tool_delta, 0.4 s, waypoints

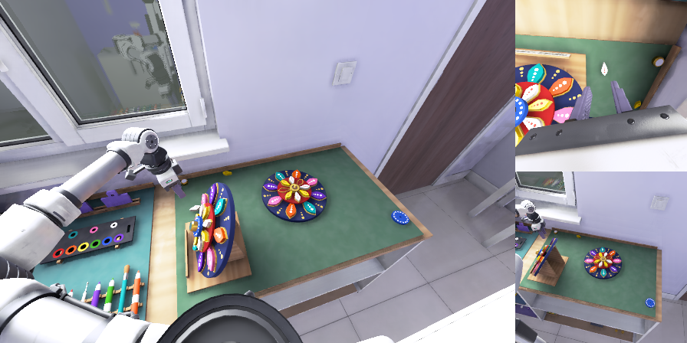R -267 533 442, 15 99 7, -55 2 83, 36. Base. Camera 1438, 0 71 71, 100 0 0

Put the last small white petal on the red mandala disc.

R498512594501491519500
